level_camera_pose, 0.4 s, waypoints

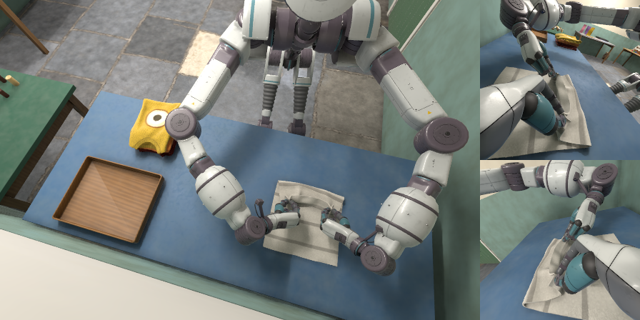R 181 998 234, 23 69 69, 94 2 -33, 0, tips 22 50 152, 24 70 154, 9 56 78. L 352 1000 199, 18 69 70, 98 -11 -15, 0, tips 22 -48 152, 25 -69 153, 9 -56 79. Base. Camera 1053, -2 92 40, 100 2 0
R545749309523569569594502467000t500500500i500500500m500500500 L588750300518569570598489485000t500500500i500500500m500500500 B500500500

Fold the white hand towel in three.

R545752307526553581595503467000t502519493i503481493m500500501 L588753299522553582598487483000t502481493i503519492
